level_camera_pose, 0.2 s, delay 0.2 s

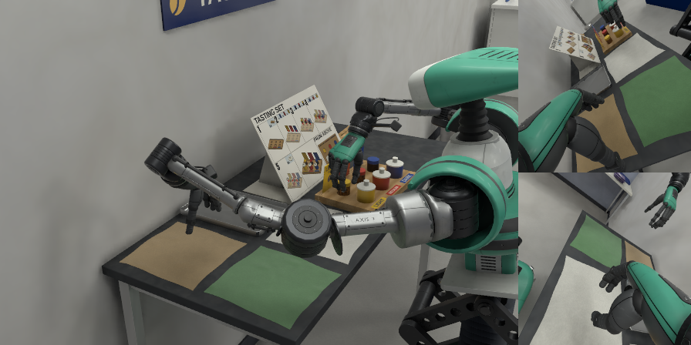R 228 704 1432, 0 100 0, -72 0 -69, 42, tips 15 18 124, 23 75 125, 6 75 125, -10 41 66, -22 39 60. L -149 655 1169, 0 100 1, -47 1 -88, 96, tips 15 12 123, 21 -106 124, 4 -106 125, -13 -107 122, -28 -104 102. Base. Camera 1676, -1 42 91, 100 3 0
R557676608500600500428500431042t500500500i500500500m500500500r500500500l500500500 L463664542500600501453501412096t500500500i500500500m500500500r500500500l500500500 B500500500

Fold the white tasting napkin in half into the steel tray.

L463664543500600500453500412096 B505518493
